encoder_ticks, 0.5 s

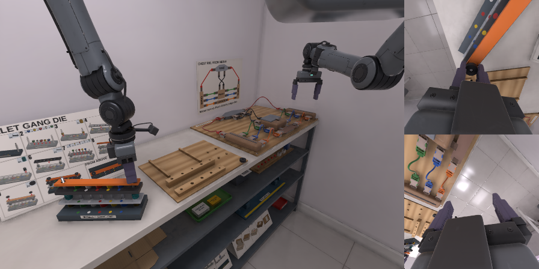R joints 29 -3 -4 74 -4 -104 9, 590 -188 258, 0 0 -100, 0 -100 0, 94. L joints -26 97 -60 115 -4 -18 -149, 75 501 137, 0 0 -100, 90 44 0, 27. Torso joints 788. Base. Camera -407 239 490, 91 8 -40, 8 -100 -2
2384,2010,2003,2891,2003,868,2150,94,1751,3153,1370,3352,1999,1844,354,27,788,0,0,2048

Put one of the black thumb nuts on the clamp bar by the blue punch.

2384,2010,2003,2891,2003,867,2149,94,1751,3149,1371,3349,1997,1843,352,39,788,0,0,2048
